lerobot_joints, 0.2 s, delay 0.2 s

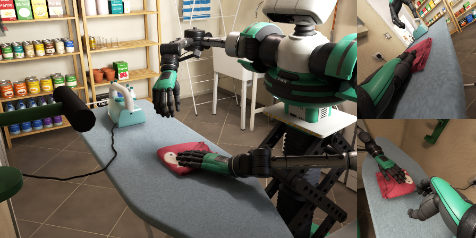R joints 100 70 -89 118 97 -50 10, 474 -145 996, -8 20 -98, 77 63 7, 52, tips 15 13 125, 21 81 125, 4 81 125, -12 81 122, -28 83 110. L joints 57 56 -75 106 111 -21 -52, 479 50 833, 18 -42 -89, -36 81 -46, 30, tips 56 -104 74, 27 -144 96, 5 -153 102, -17 -145 97, -40 -123 85. Torso joints 236. Base. Camera 963 750 1388, -45 -80 -38, -87 50 -2
{"right_j1.pos": 100.4, "right_j2.pos": 70.0, "right_j3.pos": -89.1, "right_j4.pos": 117.9, "right_j5.pos": 97.2, "right_j6.pos": -50.3, "right_j7.pos": 10.3, "right_grip.pos": 54, "right_thumb_x.pos": 15.0, "right_thumb_y.pos": 13.4, "right_thumb_z.pos": 124.5, "right_index_x.pos": 21.3, "right_index_y.pos": 80.6, "right_index_z.pos": 125.4, "right_middle_x.pos": 4.3, "right_middle_y.pos": 80.7, "right_middle_z.pos": 125.5, "right_ring_x.pos": -12.5, "right_ring_y.pos": 80.8, "right_ring_z.pos": 121.8, "right_little_x.pos": -27.8, "right_little_y.pos": 82.6, "right_little_z.pos": 109.7, "left_j1.pos": 57.3, "left_j2.pos": 56.4, "left_j3.pos": -74.7, "left_j4.pos": 106.2, "left_j5.pos": 110.8, "left_j6.pos": -21.1, "left_j7.pos": -52.0, "left_grip.pos": 31, "left_thumb_x.pos": 55.6, "left_thumb_y.pos": -103.8, "left_thumb_z.pos": 74.0, "left_index_x.pos": 26.6, "left_index_y.pos": -143.7, "left_index_z.pos": 96.5, "left_middle_x.pos": 4.7, "left_middle_y.pos": -153.4, "left_middle_z.pos": 101.8, "left_ring_x.pos": -17.2, "left_ring_y.pos": -145.0, "left_ring_z.pos": 97.1, "left_little_x.pos": -39.7, "left_little_y.pos": -123.3, "left_little_z.pos": 85.0, "t1.pos": 235.8, "forward.pos": 0.0, "left.pos": 0.0, "turn_left.pos": 0.0}

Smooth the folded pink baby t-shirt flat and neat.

{"right_j1.pos": 100.3, "right_j2.pos": 69.9, "right_j3.pos": -89.1, "right_j4.pos": 117.7, "right_j5.pos": 97.2, "right_j6.pos": -50.3, "right_j7.pos": 10.4, "right_grip.pos": 55, "right_thumb_x.pos": 14.5, "right_thumb_y.pos": 13.7, "right_thumb_z.pos": 124.7, "right_index_x.pos": 21.3, "right_index_y.pos": 80.4, "right_index_z.pos": 125.3, "right_middle_x.pos": 4.5, "right_middle_y.pos": 80.2, "right_middle_z.pos": 125.8, "right_ring_x.pos": -12.4, "right_ring_y.pos": 80.5, "right_ring_z.pos": 121.8, "right_little_x.pos": -27.3, "right_little_y.pos": 82.0, "right_little_z.pos": 109.6, "left_j1.pos": 56.6, "left_j2.pos": 55.9, "left_j3.pos": -74.4, "left_j4.pos": 105.5, "left_j5.pos": 111.0, "left_j6.pos": -21.1, "left_j7.pos": -52.9, "left_grip.pos": 31, "left_thumb_x.pos": 56.0, "left_thumb_y.pos": -104.5, "left_thumb_z.pos": 74.1, "left_index_x.pos": 26.6, "left_index_y.pos": -143.5, "left_index_z.pos": 96.6, "left_middle_x.pos": 4.4, "left_middle_y.pos": -152.9, "left_middle_z.pos": 102.5, "left_ring_x.pos": -18.1, "left_ring_y.pos": -144.4, "left_ring_z.pos": 97.7, "left_little_x.pos": -39.8, "left_little_y.pos": -123.1, "left_little_z.pos": 84.8, "t1.pos": 235.8, "forward.pos": 0.2, "left.pos": 0.0, "turn_left.pos": 0.0}
